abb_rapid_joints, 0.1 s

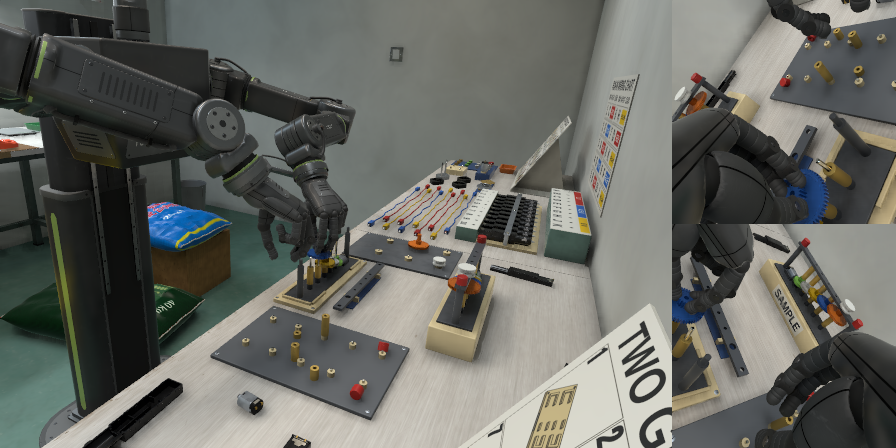R joints 112 53 -124 116 -109 38 -141, 514 -163 122, 0 0 -100, 84 55 0, 17, tips 13 24 104, 20 54 105, 6 54 105, -8 34 55, -18 33 50. L joints 75 25 -87 108 45 -70 60, 502 -27 85, 0 0 -100, -88 47 0, 5, tips 12 -30 105, 20 -47 106, 5 -48 105, -9 -35 50, -18 -34 45. Torso joints 658. Base. Camera 829 -677 377, -39 86 -33, 90 43 6
T_ROB_R: MoveAbsJ [111.7,53.3,-124.1,115.5,-109.2,37.7,-140.9], vmax, fine, tool0;
T_ROB_R: g_MoveTo 17.4;
T_ROB_R: Set_thumb [13.1,24.3,104.5];
T_ROB_R: Set_index [20.0,54.3,104.9];
T_ROB_R: Set_middle [5.5,54.4,105.3];
T_ROB_R: Set_ring [-8.1,33.6,55.1];
T_ROB_R: Set_little [-17.6,32.9,49.7];
T_ROB_L: MoveAbsJ [75.5,25.3,-87.4,107.7,44.8,-69.7,59.8], vmax, fine, tool0;
T_ROB_L: g_MoveTo 4.6;
T_ROB_L: Set_thumb [12.2,-30.4,104.9];
T_ROB_L: Set_index [20.4,-47.5,105.8];
T_ROB_L: Set_middle [5.1,-47.8,105.4];
T_ROB_L: Set_ring [-8.7,-34.9,49.8];
T_ROB_L: Set_little [-18.2,-33.8,45.4];
Set_torso [658.0];
Set_base [0.0,0.0,0.0];

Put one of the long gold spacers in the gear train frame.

T_ROB_R: g_MoveTo 17.5;
T_ROB_R: Set_thumb [13.1,24.4,104.5];
T_ROB_R: Set_index [20.5,55.0,104.9];
T_ROB_R: Set_middle [5.5,54.9,105.2];
T_ROB_R: Set_ring [-8.2,33.5,55.2];
T_ROB_R: Set_little [-17.5,32.9,49.7];
T_ROB_L: MoveAbsJ [74.8,25.1,-87.8,107.3,43.8,-69.2,60.0], vmax, fine, tool0;
T_ROB_L: g_MoveTo 0.0;
T_ROB_L: Set_thumb [13.1,-38.1,102.8];
T_ROB_L: Set_index [19.5,-43.3,104.8];
T_ROB_L: Set_middle [4.9,-44.6,104.1];
T_ROB_L: Set_ring [-8.9,-34.9,49.8];
T_ROB_L: Set_little [-17.8,-33.9,45.4];
Set_base [0.0,-0.1,0.0];
